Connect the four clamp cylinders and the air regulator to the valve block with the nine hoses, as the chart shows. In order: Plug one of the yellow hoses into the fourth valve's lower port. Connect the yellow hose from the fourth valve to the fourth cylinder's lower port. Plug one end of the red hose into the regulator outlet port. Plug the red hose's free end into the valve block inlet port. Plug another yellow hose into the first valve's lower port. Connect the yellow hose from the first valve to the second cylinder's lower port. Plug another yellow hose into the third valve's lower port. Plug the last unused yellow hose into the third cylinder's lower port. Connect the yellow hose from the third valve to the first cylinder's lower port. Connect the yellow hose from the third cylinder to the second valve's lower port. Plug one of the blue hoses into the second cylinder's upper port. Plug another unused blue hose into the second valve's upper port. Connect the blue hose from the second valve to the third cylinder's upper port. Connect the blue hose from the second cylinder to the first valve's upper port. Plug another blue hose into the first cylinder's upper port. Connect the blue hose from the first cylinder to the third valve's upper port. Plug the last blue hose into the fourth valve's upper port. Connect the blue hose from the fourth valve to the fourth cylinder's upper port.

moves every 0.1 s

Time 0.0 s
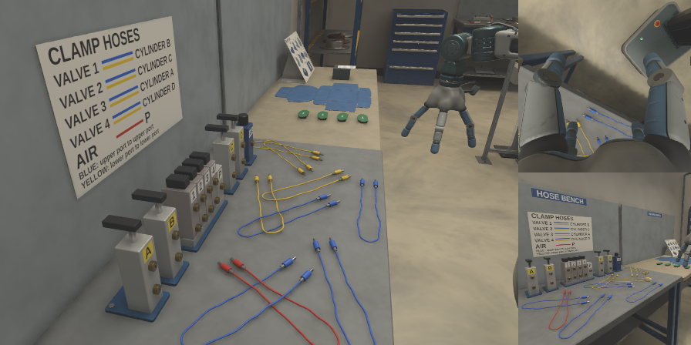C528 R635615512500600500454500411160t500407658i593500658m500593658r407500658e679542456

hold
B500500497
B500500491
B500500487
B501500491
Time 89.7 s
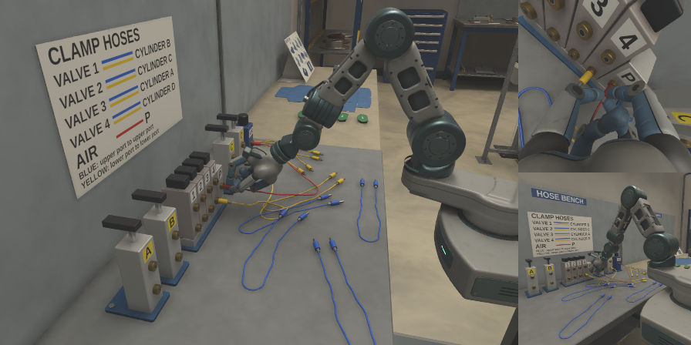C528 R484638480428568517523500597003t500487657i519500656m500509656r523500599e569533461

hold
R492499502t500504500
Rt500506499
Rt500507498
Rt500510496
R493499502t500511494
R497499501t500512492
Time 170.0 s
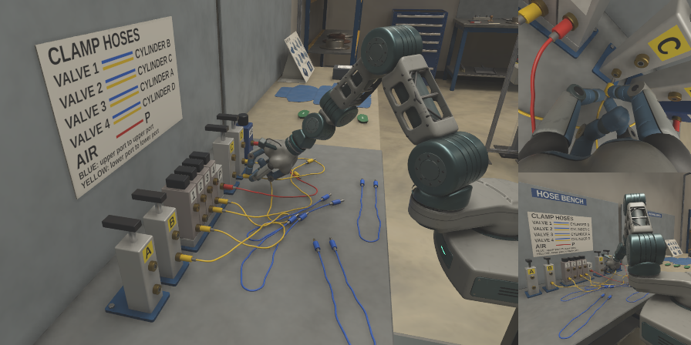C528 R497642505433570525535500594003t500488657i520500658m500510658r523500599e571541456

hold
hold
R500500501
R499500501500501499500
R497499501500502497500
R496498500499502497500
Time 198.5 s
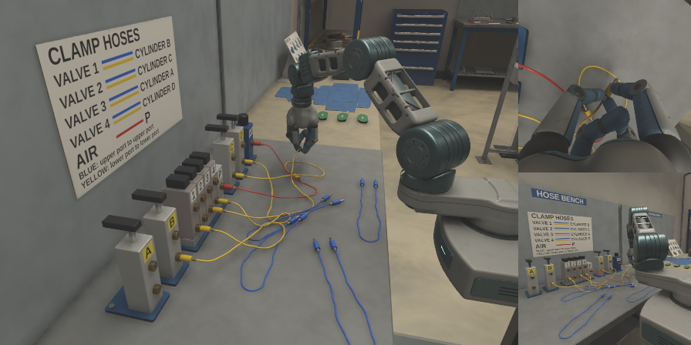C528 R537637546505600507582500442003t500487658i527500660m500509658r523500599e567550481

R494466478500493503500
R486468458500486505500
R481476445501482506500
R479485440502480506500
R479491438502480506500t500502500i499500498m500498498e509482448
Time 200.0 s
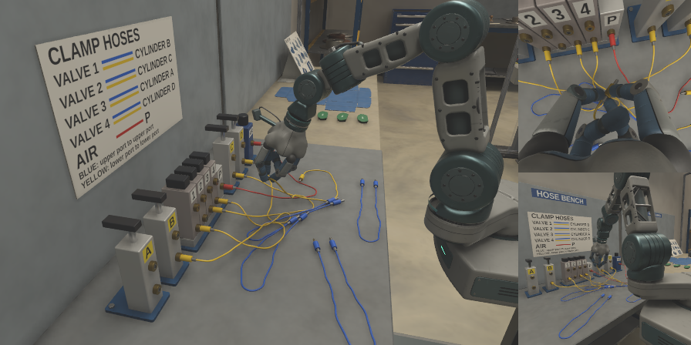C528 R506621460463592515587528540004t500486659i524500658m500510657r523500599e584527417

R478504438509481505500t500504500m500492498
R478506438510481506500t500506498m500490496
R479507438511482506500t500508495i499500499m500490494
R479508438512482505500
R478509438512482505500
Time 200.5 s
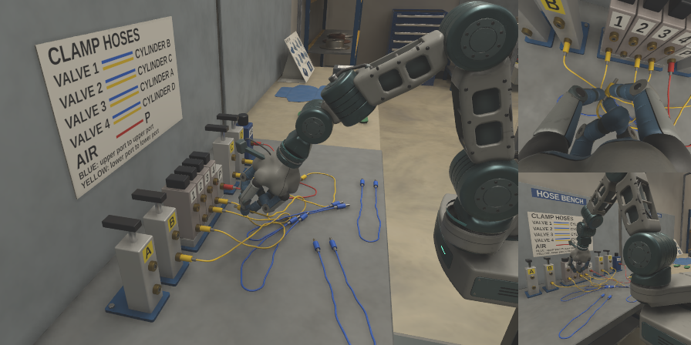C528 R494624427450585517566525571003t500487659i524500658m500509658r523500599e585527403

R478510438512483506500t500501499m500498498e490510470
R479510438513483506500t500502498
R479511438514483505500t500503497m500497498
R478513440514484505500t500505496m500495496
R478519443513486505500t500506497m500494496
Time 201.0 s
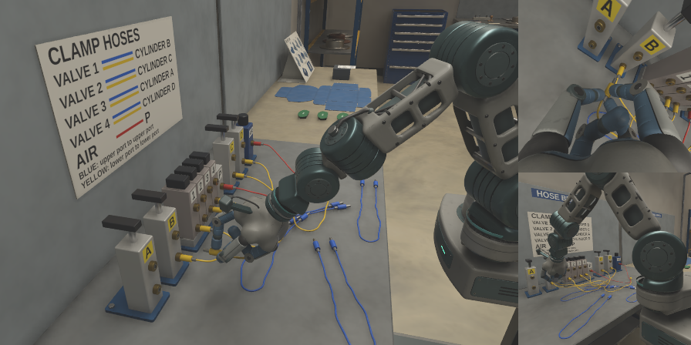C528 R482630395437576518538509592004t500488657i524500658m500511658r523500599e578534387

R479523450512488505500t500506498m500491495
R476525473508493503500
R473523496
R476517508
R483511507
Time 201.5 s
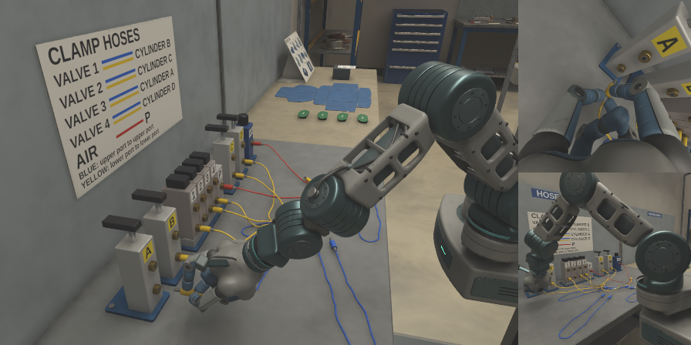C528 R470641383432571520528499596003t500489657i524500658m500511657r523500599e565546378

R492505504
R497501502
hold
hold
hold
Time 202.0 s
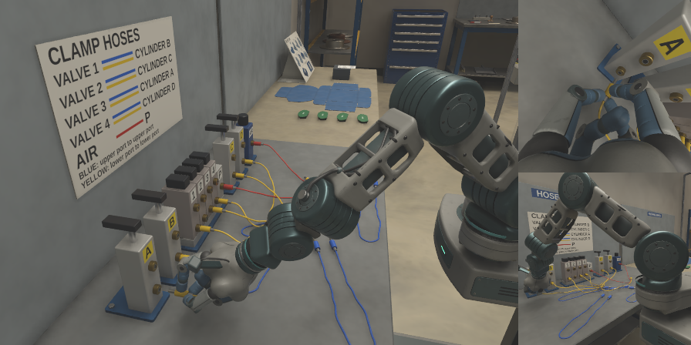C528 R468642383432571520527500596003t500489657i524500658m500511657r523500599e563547379

R495500502499501498500
R491499502498503496500
R491500502498503496500
R494499500499502497500
hold
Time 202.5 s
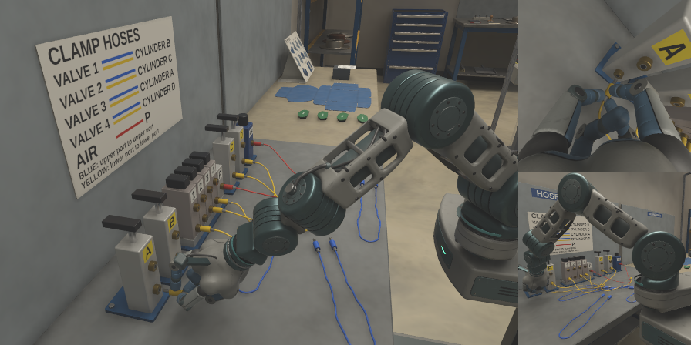C528 R464642384437575521531500595003t500489657i524500658m500511657r523500599e560549380

hold
hold
R499500500499502498500
R497500499498503495500
R496499500
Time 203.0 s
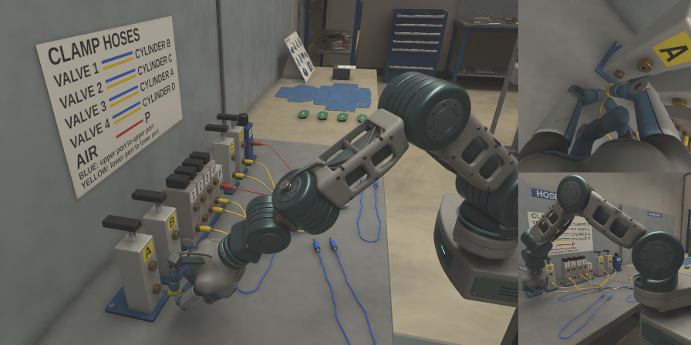C528 R464642384440578521534500594003t500489657i524500658m500511657r523500599e559549380

R496499501
R497499501
R497500501
R497500501
R497500501
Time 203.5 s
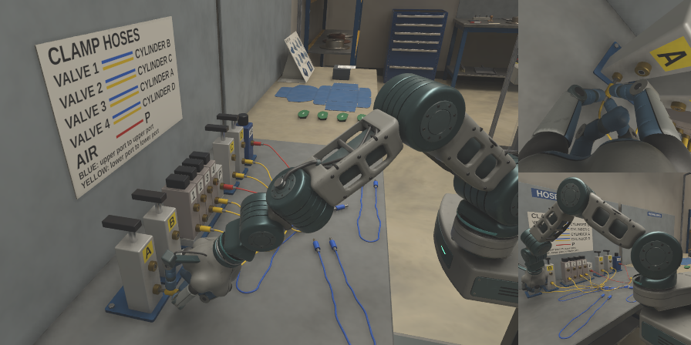C528 R462642384441578521534500594003t500489657i524500658m500511657r523500599e558550381

hold
R499500500
hold
hold
R498500501
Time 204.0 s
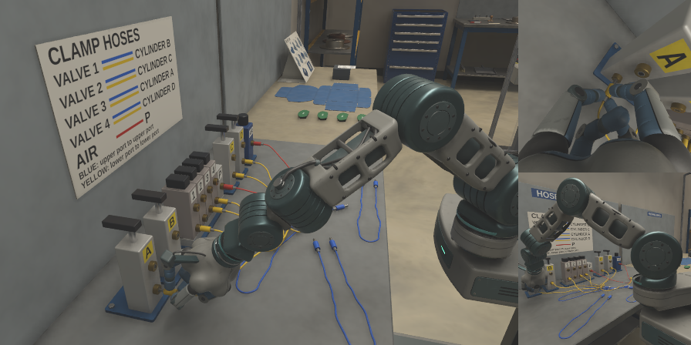C528 R462642384441578521534500594003t500489657i524500657m500511657r523500599e558550381

R497500501
R497500501
R497500502t500500501m500495498
R496500502i501500500m500492497
R495500502m500490496
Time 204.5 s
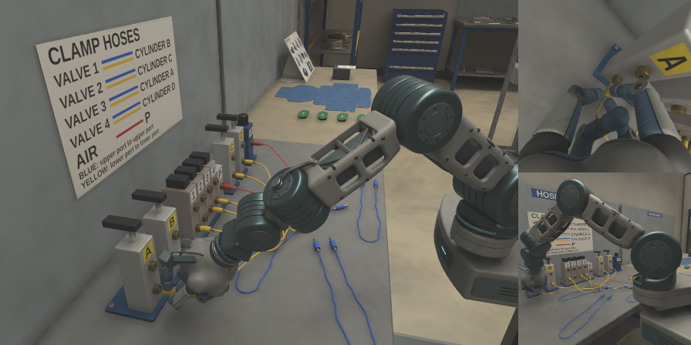C528 R461642384441578521533500594004t500487659i524500657m500510657r523500599e557551381

Rm500490495
Rt500503498m500488494
Rt500505496
hold
hold
Rt500508499i499500500m500495496
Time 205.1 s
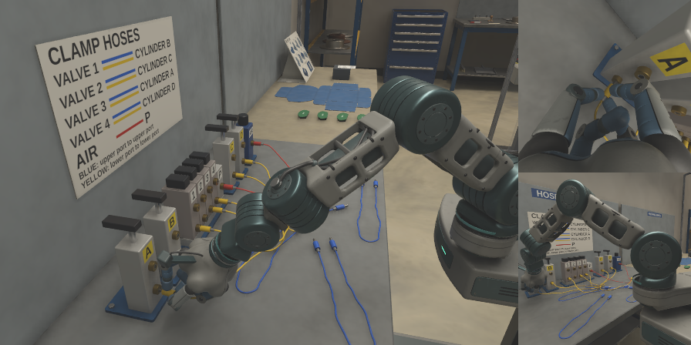C528 R461642384441578521533500594003t500486658i525500657m500508657r523500599e557551381

Rt500509500
Rt500509500i498500500m500494496
Rt500512497i499500500m500489493
Rt500512494m500486492
Rt500510493i501500500
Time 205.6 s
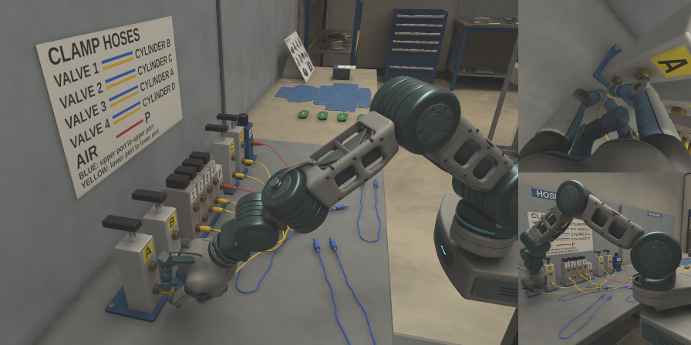C528 R460642384441578521533500594003t500491660i524500658m500513658r523500599e557551381

hold
hold
hold
hold
R497499503
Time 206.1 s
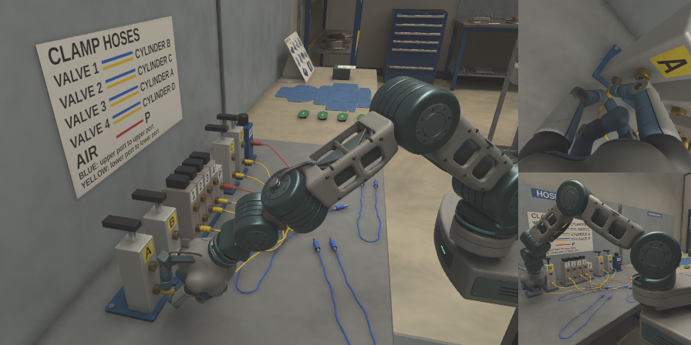C528 R460642384441578521533500594003t500490658i524500657m500512658r523500599e557551381

R495500503
R493500503
R492499504
R492499505t500499499
R490499505t500499498
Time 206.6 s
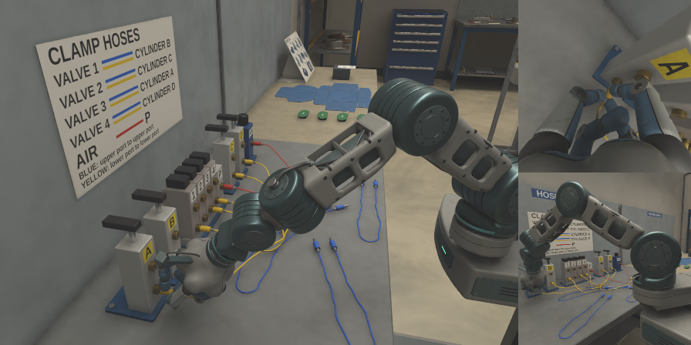C528 R460642384441578521533500594003t500489658i524500657m500511657r523500599e556552381

R489499505t500500497i499500500
R489499504t500502498
R488499504t500505498
Rt500507499
R488499504
Rt500503500
Rt500503500
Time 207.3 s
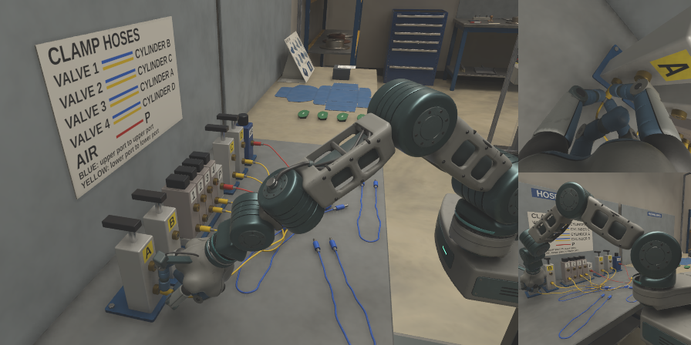C528 R459642384442579521533500594003t500489658i524500658m500511657r523500599e555552381

Rt500504500
Rt500506499
R488499506t500506498
R489499508t500506497
R490499508
hold
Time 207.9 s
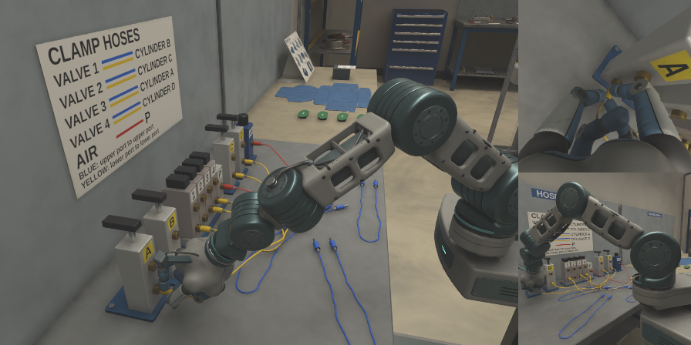C528 R459642384442579520533500594003t500490658i524500658m500512657r523500599e555552382

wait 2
R490499506
R489499505
R489500506
R490501507
R490500509
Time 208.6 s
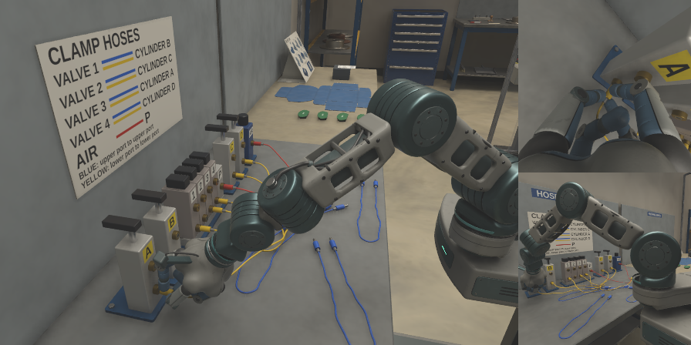C528 R459643384441578520533500594003t500490658i524500658m500512657r523500599e555552381

R490499509t500500499
R490499508t500500498
R490499506
Rt500503497i499500499
Rt500506498
Rt500508498
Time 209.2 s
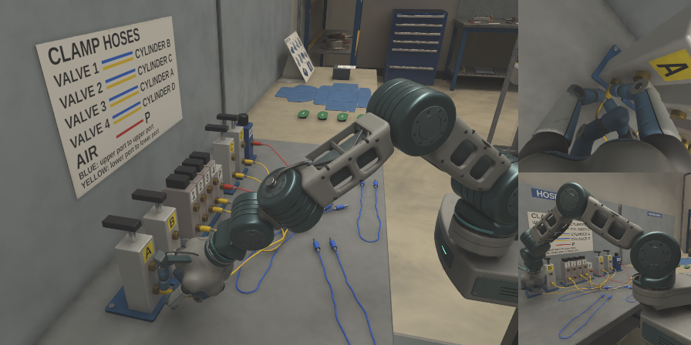C528 R459643385442578521533500594003t500489657i525500657m500511656r523500599e555552382

hold
Rt500502500i499500500
Rt500491499i507500500m500506500
hold
R491499505t500491499i506500499m500506500
Ri509500502m500506500
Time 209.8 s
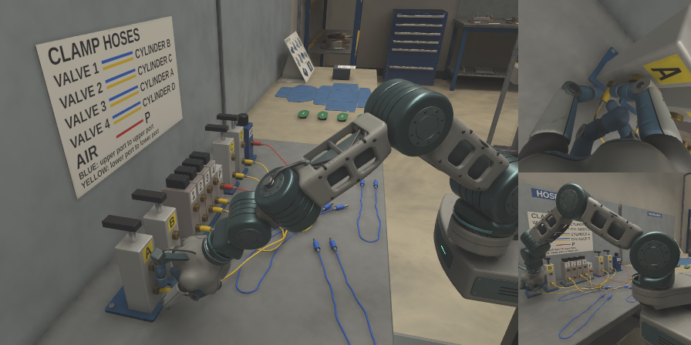C528 R457642386440577521533500594017t500481657i524500655m500517657r523500599e555553382

Rt500500501i514500504m500502499
Rt500503501i515500505m500499500
Ri515500504m500498500
Rt500502500i515500504
Rt500501500
hold
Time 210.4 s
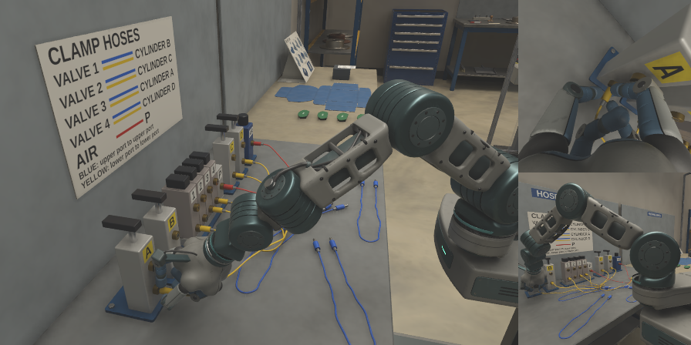C528 R458642386440577521534500594016t500482658i527500656m500518656r523500599e555553382

hold
R500499501
R504499499
R507499499i512500503
R507499499i507500503
Ri498500501
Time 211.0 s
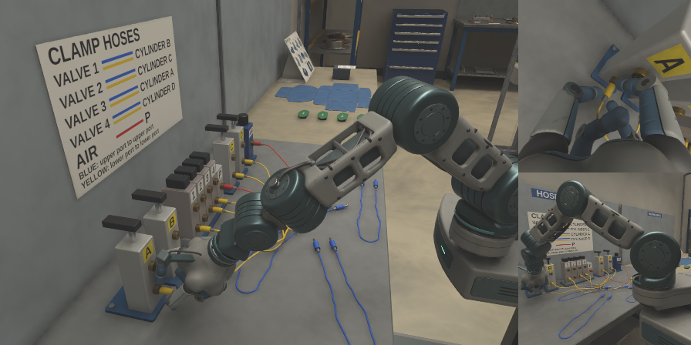C528 R460642385440577521534500594016t500482658i539500659m500518656r523500599e556551381

R502500499i492500499
Ri492500498m500500501
Ri495500498
hold
Rt500508500m500493499
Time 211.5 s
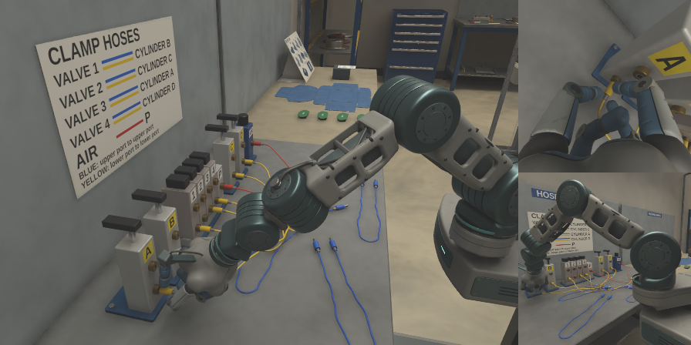C528 R460642385441578521534500594016t500482658i531500658m500518657r523500599e557551381

hold
Rm500492499
Rt500503500m500492498
Rt500504499m500491498
Rt500506498m500490496
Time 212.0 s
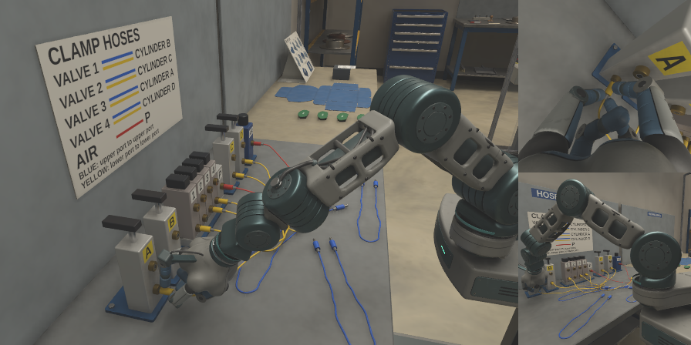C528 R461642385441578521534500594003t500489659i530500658m500511658r523500599e557551381

Rt500508496m500488494
Rt500509494m500486492
Rt500510493
Rt500511492
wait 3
R497500501
R495500502
R494500502
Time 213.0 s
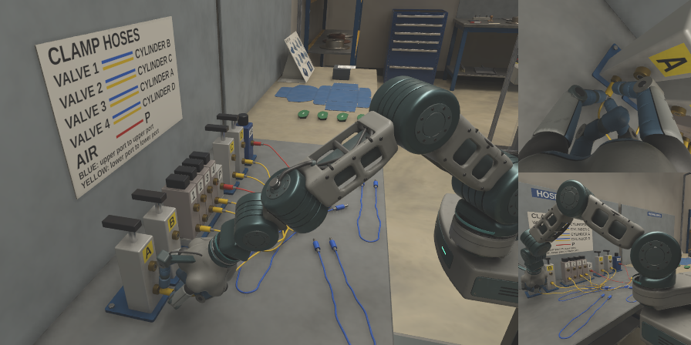C528 R460642385441578521533500594002t500491656i530500658m500512658r523500599e556551381

R492499503
R492499503
R492500503
R492500503
R491500504t500497505m500488494
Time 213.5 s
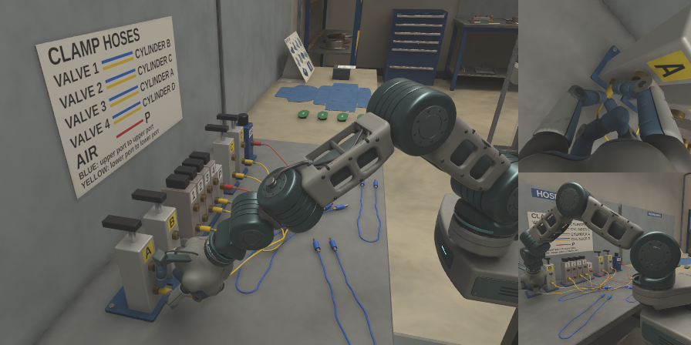C528 R459642385441578521534500594001t500492655i530500658m500512658r523500599e555552382

R491500504t500500504m500488493
R492500503
Rt500498503
Rt500497502
Rt500495501
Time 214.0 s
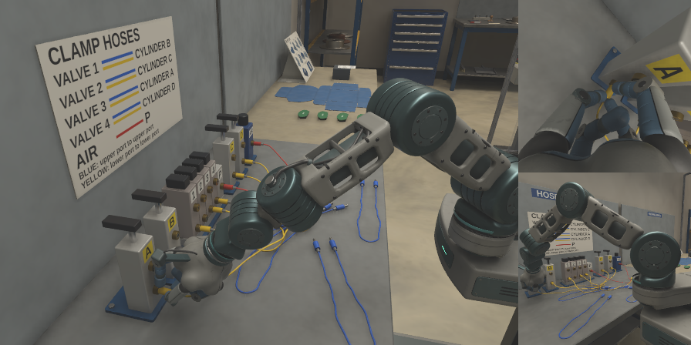C528 R458642385441578521533500594002t500492659i530500658m500512658r523500599e555552382

hold
hold
R496502503t500500499
R500502502t500502497i502500500
R503501501t500505496i504500501m500489494
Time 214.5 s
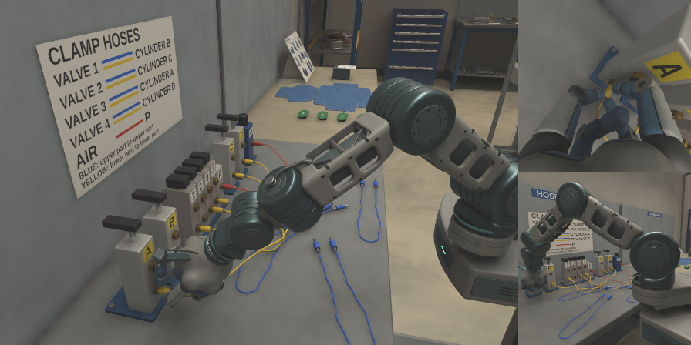C528 R458642385441578521533500594003t500487658i530500657m500510656r523500599e555552382

R504501500t500508495i501500500
R504501499t500511495
Rt500513496i499500500m500490494
hold
R502501499
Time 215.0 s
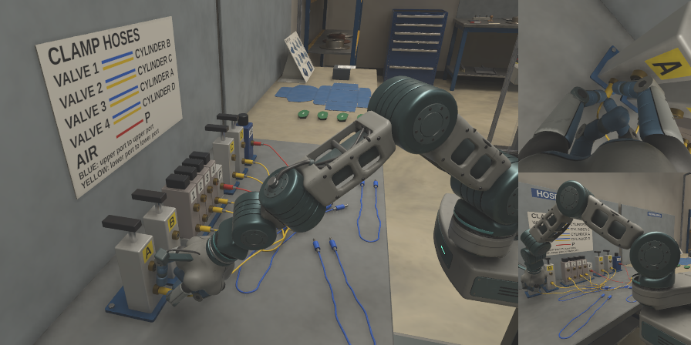C528 R459642385440577521534500594000t500491658i531500658m500511657r523500599e556551382

Rt500499500
Rt500491499m500506500
R502501500t500491499
Rt500491499m500506500
Rt500495500m500507500
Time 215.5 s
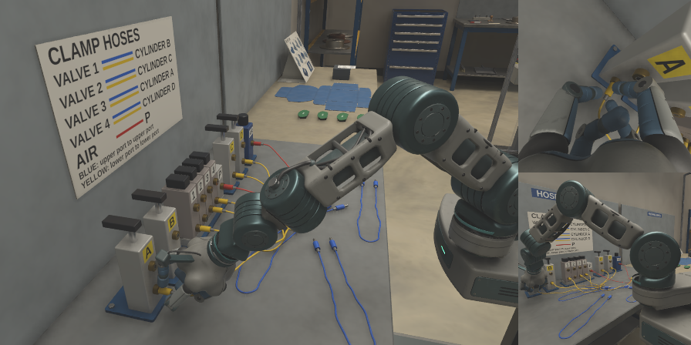C528 R460642385441578521533500594016t500481657i531500658m500516656r523500599e556551381

Rt500500501m500503501
hold
Rt500502500m500499501
hold
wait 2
R508490500
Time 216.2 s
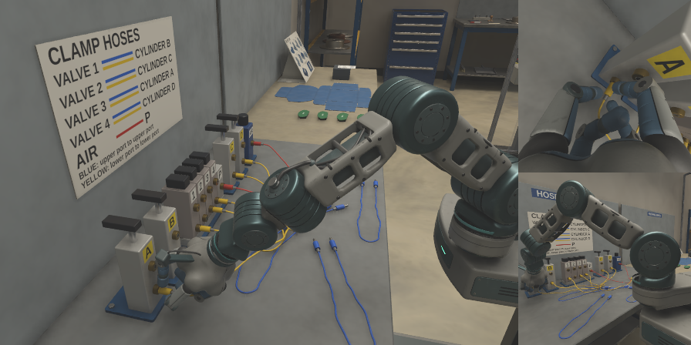C528 R460642385441578521534500594016t500482657i531500658m500518657r523500599e556551381

R517479502500499499500
R527473517502496496500
R532475537504492493500
R532480552505489491500
R530484557505488490500e523477533
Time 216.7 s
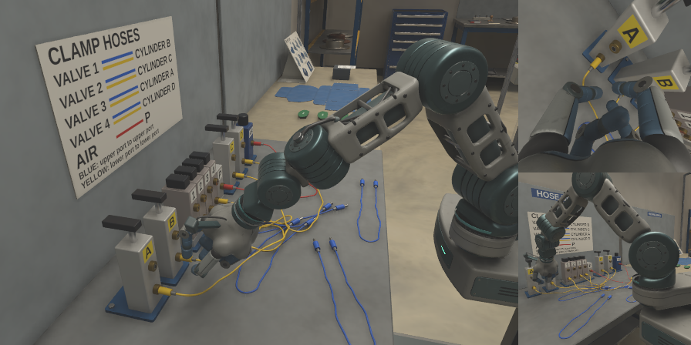C528 R473631397444581519523494597016t500482657i531500658m500518657r523500599e568537390

R529488558504487489500
R528490559504487489500
R527490561504487490500
R527491560503486490500
R528492559503486490500
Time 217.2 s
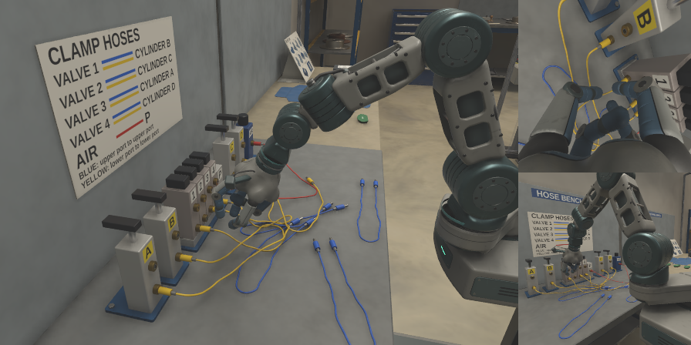C528 R488625427455588513498484599016t500482657i531500658m500518657r523500599e577529407

R527493561503486490500
R527495561502486491500
R527496561501485491500
R528497561501485491500
R527497560501485491500
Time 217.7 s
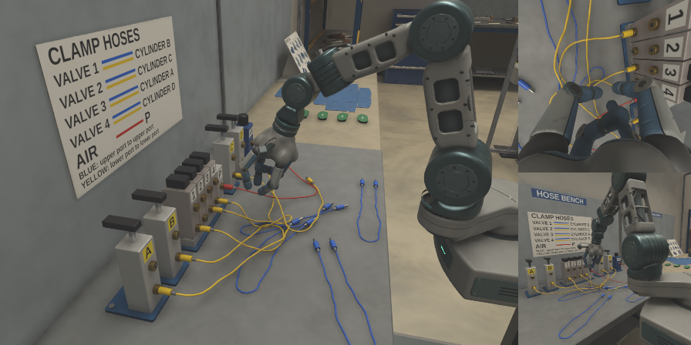C528 R502622458467594507469483594016t500482657i531500658m500518657r523500599e580527423

R527499560501485492500
R526500560501485492500
R527502560500486492500
R527503559500485492500e492508540
R527503559500485493500e493510541
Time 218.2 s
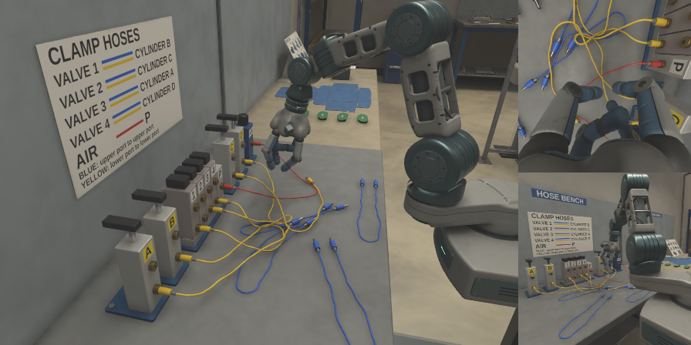C528 R517623490480598500443488581016t500482657i531500658m500518657r523500599e577529443

R527503559499485493500e494511544
R527504559499485493500
R526505558499485494500
R522505549499487495500
R517505538499490496500
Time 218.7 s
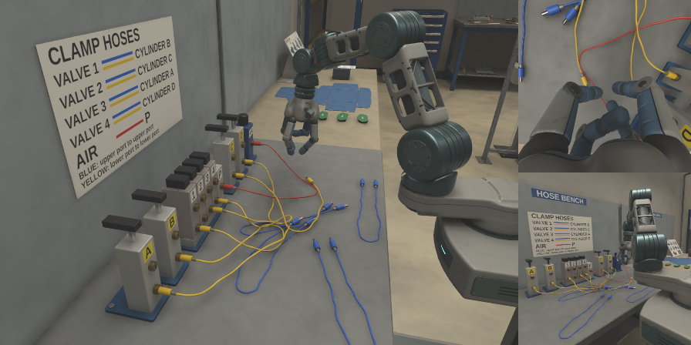C528 R531625519492599494422497563016t500482657i531500658m500518657r523500599e575536467

R511506524499494497500
R506507514500497498500
R503505506
R501502501500499500500
hold
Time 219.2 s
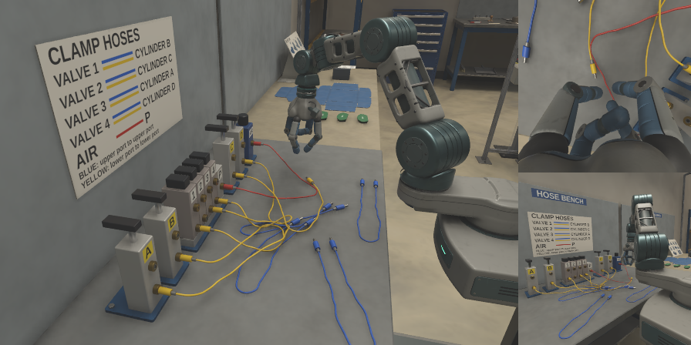C528 R534627526495600492418501557016t500482657i531500658m500518657r523500599e574539474

hold
R501501498500508500500
R502501496501517499500
R504501494501526498500
R505501492501533498500
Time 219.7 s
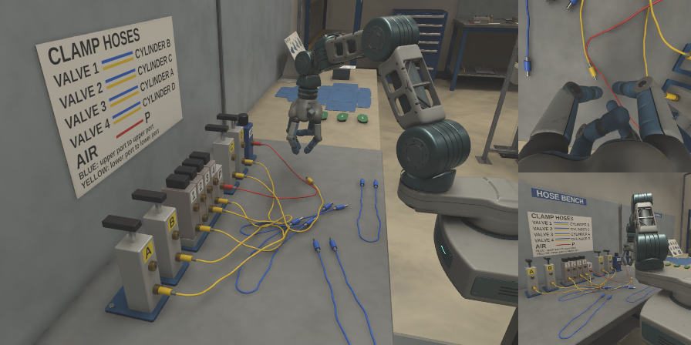C528 R535628525495600494432501574016t500482657i531500658m500518657r523500599e574538472

R506502492501537498500
R506502492501537498500
R506502492501537498500
R506502492501537499500
R506502492501537499500
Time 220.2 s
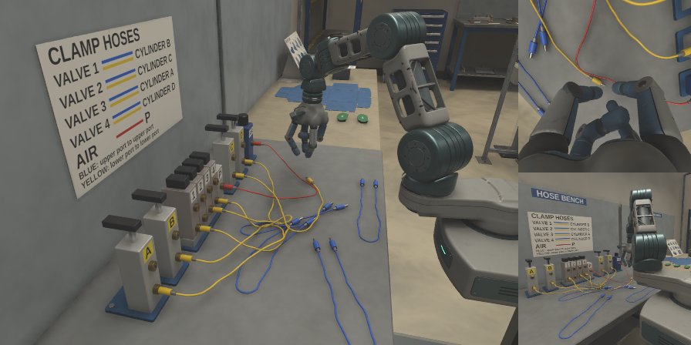C528 R539629521496600499494501600016t500482657i531500658m500518657r523500599e575535465

R506502492501537500500
R506503492501537500500
R507504491501537500500
R506504491501537501500
R506505492502538501500
